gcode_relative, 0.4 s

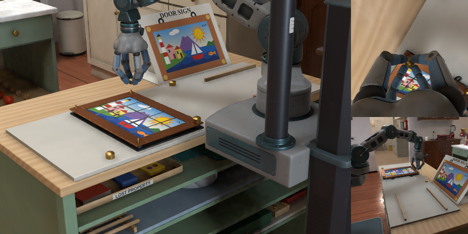R 658 52 882, 0 0 -100, -98 21 0, 20, tips 0 -19 157, 20 0 156, 0 20 157, -19 0 157. Base. Camera -838 1086 1493, 72 -58 -38, -64 -77 -2

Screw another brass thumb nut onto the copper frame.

G91 G1 X0.7 Y5.4 Z-13.6 A-0.1 B0.2 C4.1 S4.8
M100 (thumb) 0.0 -2.2 1.3
M100 (index) 3.2 0.0 2.3
M100 (middle) 0.0 3.3 1.9
M100 (ring) -2.3 0.0 1.5
